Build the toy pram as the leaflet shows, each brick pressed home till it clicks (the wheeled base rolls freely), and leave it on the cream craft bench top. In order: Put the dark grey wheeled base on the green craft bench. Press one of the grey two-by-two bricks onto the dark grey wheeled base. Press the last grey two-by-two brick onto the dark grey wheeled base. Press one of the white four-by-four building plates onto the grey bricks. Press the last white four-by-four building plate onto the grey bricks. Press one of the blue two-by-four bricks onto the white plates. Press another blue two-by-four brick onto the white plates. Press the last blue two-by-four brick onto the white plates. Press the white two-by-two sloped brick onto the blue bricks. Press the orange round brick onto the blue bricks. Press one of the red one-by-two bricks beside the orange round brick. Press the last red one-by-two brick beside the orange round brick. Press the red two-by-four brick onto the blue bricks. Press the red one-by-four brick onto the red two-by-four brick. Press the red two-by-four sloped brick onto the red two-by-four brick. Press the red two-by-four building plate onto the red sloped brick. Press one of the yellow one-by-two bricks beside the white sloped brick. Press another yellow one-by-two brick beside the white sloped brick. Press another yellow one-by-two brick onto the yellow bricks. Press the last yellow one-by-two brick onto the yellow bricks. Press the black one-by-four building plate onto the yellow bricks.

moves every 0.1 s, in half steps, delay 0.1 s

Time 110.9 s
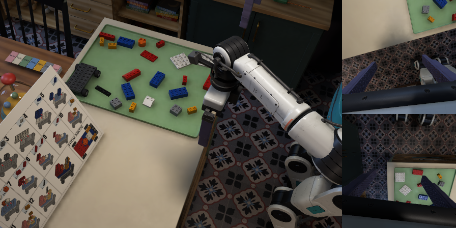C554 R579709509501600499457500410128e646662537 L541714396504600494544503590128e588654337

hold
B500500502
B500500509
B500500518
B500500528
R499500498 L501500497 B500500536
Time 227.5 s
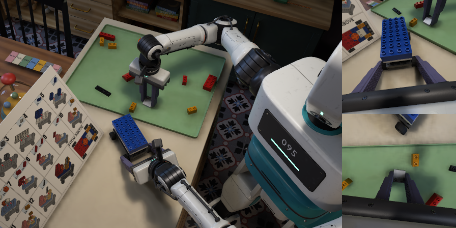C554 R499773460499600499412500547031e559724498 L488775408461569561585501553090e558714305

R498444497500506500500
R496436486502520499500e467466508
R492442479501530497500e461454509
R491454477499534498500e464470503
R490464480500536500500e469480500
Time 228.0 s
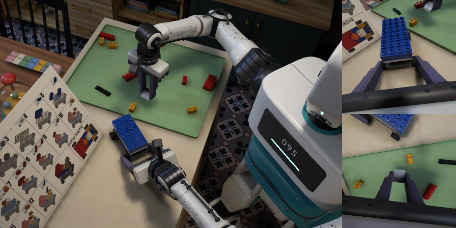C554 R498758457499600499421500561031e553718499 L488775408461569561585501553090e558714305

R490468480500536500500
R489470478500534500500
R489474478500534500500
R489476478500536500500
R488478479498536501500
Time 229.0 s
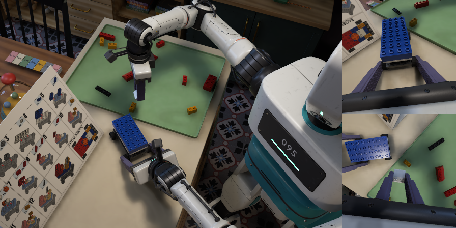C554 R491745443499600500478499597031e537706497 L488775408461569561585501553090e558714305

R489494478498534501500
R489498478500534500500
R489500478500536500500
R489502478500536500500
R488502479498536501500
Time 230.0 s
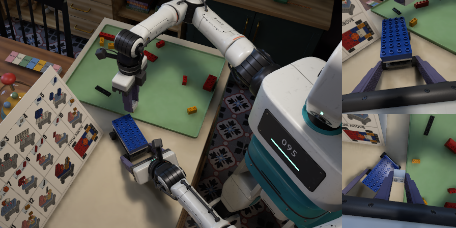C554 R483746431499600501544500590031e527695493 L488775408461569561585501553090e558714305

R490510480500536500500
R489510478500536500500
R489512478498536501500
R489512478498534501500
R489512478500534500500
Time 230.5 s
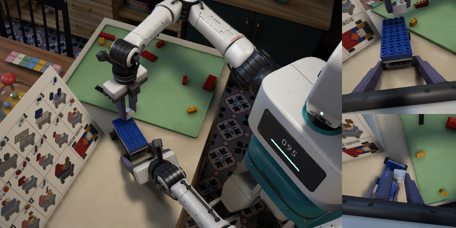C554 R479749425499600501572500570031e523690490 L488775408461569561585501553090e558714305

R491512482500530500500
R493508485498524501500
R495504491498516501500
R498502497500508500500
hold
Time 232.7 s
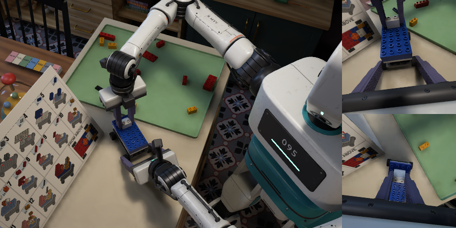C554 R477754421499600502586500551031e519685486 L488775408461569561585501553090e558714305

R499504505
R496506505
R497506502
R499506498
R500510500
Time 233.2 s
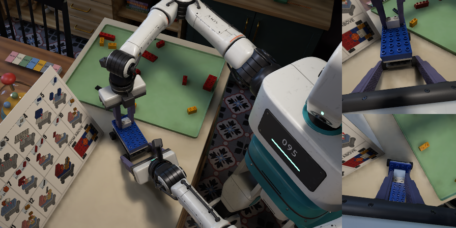C554 R477754421499600501586500552031e519686487 L488775408461569561585501553090e558714305

R501514502
R501518502
R502520503
hold
hold
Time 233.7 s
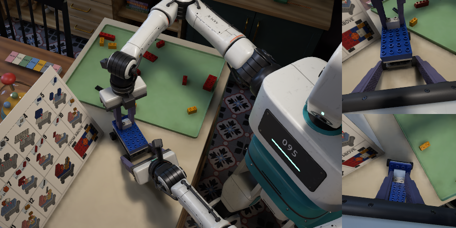C554 R477755421499600501586501552031e519686487 L489775408461569561585501553090e558714305

hold
R500516504
R499510503
R499504503
hold
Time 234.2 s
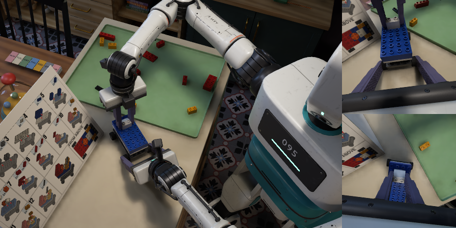C554 R477755421499600501586500552031e519686487 L488775408461569561585501553090e558714305

R500502500
hold
hold
hold
R500502500500498500517
hold
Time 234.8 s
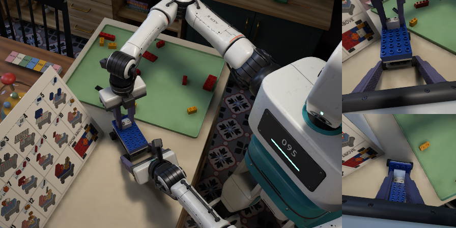C554 R477755421499600501586500552031e519686487 L488775408461569561585501553090e558714305

hold
hold
hold
hold
R500486500
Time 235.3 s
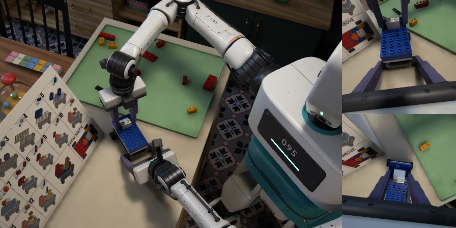C554 R477755421499600501585500552048e519686487 L488775408461569561585501553090e558714305

R499460498
R502446520
R505452560502502499500
R508472591
R509494604500502500500
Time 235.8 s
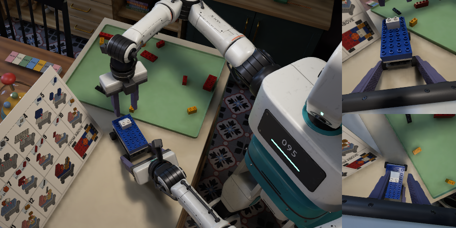C554 R477745429499600501586500552048e523689490 L488775408461569561585501553090e558714305

R507510610500502500500
R508520611502504499500e558578519
R509524609e561548520
R509524609e561526520
R510520610504502500500e556522515
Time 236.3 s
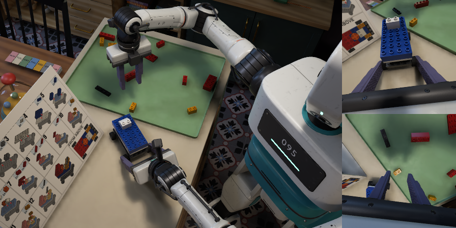C554 R480748458499600500587501550048e539710497 L488775408461569561585501553090e558714305

R510520610503504501500e550524510
R509522609
R509524609503502501500
R507524610
R508524611504502500500
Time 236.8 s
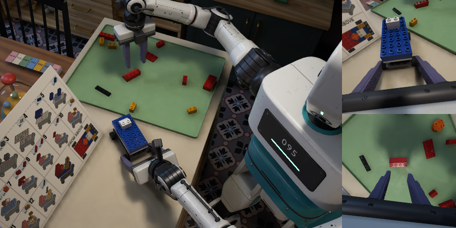C554 R482754488499600500588501548048e552717500 L488775408461569561585501553090e558714305

R508522611503504501500
R506518608
R508518607503502501500
R506518608504502500500
R507516598
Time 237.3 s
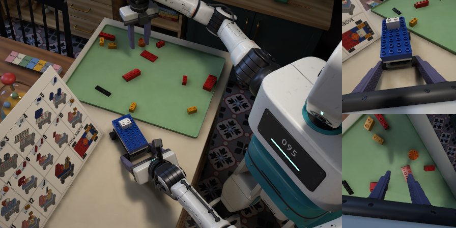C554 R485759517499600500589501546048e556717500 L488775408461569561585501553090e558714305

R506514580503502501500
R504510554
R501504525
hold
hold
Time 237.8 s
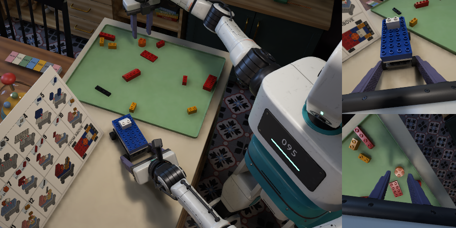C554 R486762531499600501589501545048e553713501 L488775408461569561585501553090e558714305

hold
hold
hold
hold
R500502500500508500500
R500504500500518500500
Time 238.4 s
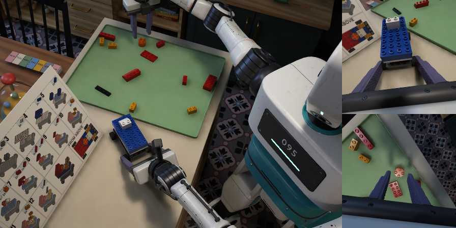C554 R486762531499600501589500545048e553713501 L488775408461569561585501553090e558714305

R502506499500522500500
R502506499500522500500
R502506499500522500500
R500506500500522500500
R500504500500524500500
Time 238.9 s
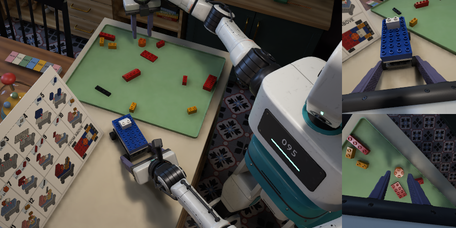C554 R486764532499600502596500527048e553714501 L488775408461569561585501553090e558714305

R500504500500524500500
R502506499500522500500
R502506499500522500500
R500506500500522500500
R500506500500522500500
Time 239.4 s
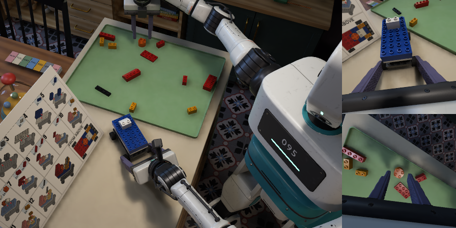C554 R485765532500600502600500505048e553716500 L488775408461569561585501553090e558714305

R503506501500524500500
R502506499500524500500
R500508500498522501500
R500508500498522501500
R500512500499522498500
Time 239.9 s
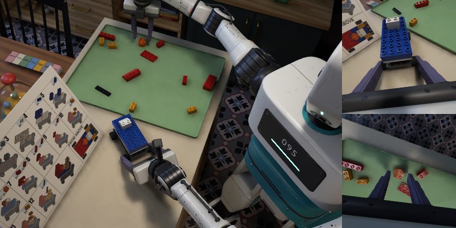C554 R485767532500600502599500485048e553717500 L488775408461569561585501553090e558714305

R500516500502520499500
R498528501500512500500
R500536500
R500524500
hold
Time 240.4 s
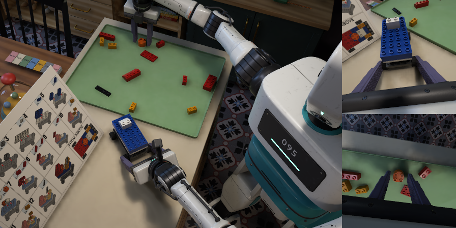C554 R485773533501600501595500469048e553719499 L488775408461569561585501553090e558714305

hold
hold
hold
R500500500500500500460
R500500500500500500460
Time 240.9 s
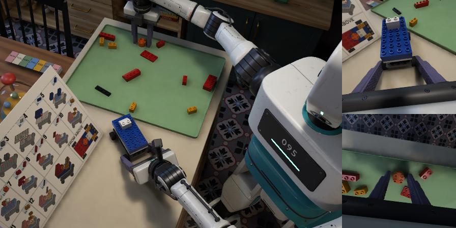C554 R485774533500600501595500470048e553720499 L488775408461569561585501553090e558714305

R500500500500500500460
hold
hold
R500500500500500500467
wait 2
R500486500
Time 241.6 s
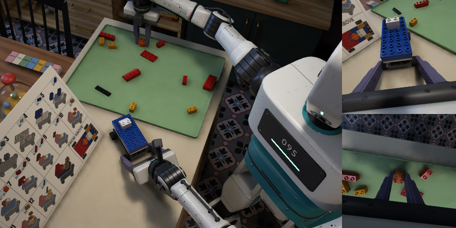C554 R485774533500600501595500470031e553720499 L488775408461569561585501553090e558714305

R502462499
R500444481500496500500e499494503
R498438450502488499500e504504500
R498448422502482499500
R497464406499480498500e513502502
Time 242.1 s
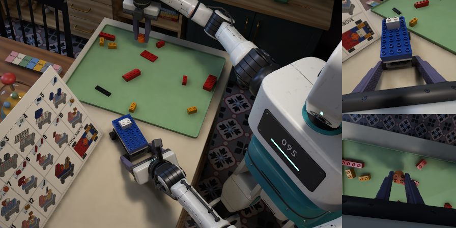C554 R485762526500600503597501475031e554719499 L488775408461569561585501553090e558714305

R496476395497478499500e512494504
R494482392497478499500e501496502
R493486390497478499500e493504497
R495484391497476499500e489490502
R496484393496476498500e487476505
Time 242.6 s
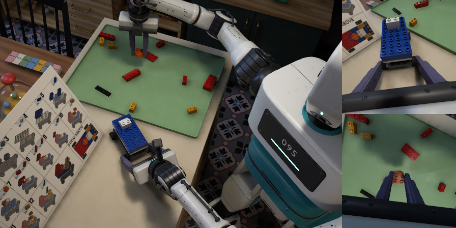C554 R484756500499600503600501493031e556720499 L488775408461569561585501553090e558714305

R495484394496476498500e476476503
R494486392497478499500e469480500
R496486388497478499500
R498484387497476499500
R497486390497476499500
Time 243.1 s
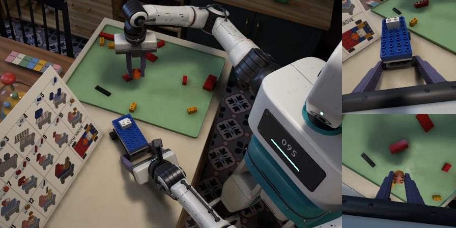C554 R483751467500600503598500517031e549714500 L488775408461569561585501553090e558714305

R496486393497478499500
R496484393497478499500
R496482393497476499500
R495484394497476499500
R493486395497478499500
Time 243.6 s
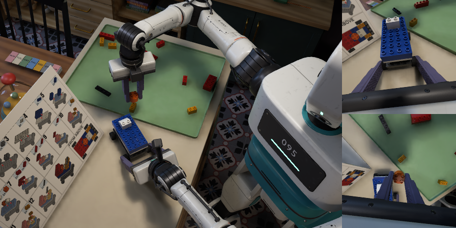C554 R482747438499600503592500539031e533701496 L488775408461569561585501553090e558714305

R492490393497478499500
R493500406497480499500
R495516433496486500500
R497522460496492500500
hold
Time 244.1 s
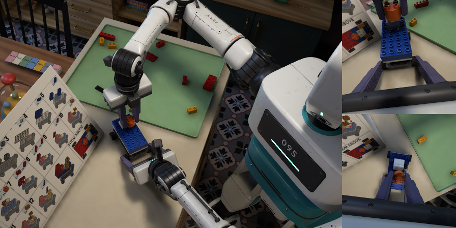C554 R481747415499600502584500554031e517683485 L488775408461569561585501553090e558714305

hold
hold
hold
R499512498
R499524498
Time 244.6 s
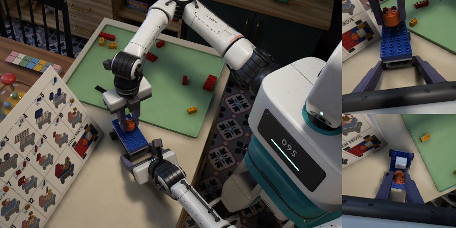C554 R481748414499600501584500554031e516683484 L488775408461569561585501553090e558714305

R497526499
R500522500
R500516500e499496498
R500510500e501488497
R498506501e502492499
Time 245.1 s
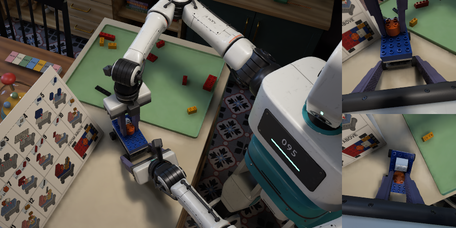C554 R481754414499600501584500554031e516683483 L488775408461569561585502553090e558714305

R499504503e501502502
R499502503e500502500
Re500502500
R499502503
R497502502
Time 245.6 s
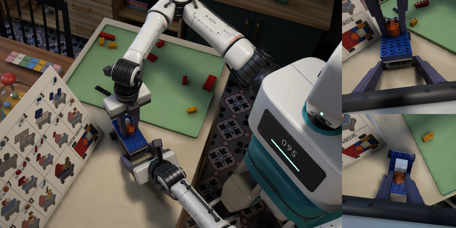C554 R480755414499600501584500554031e516682483 L488775408461569561585501553090e558714305

R496502500
R496504498
R500504496
R502504496
R504504500
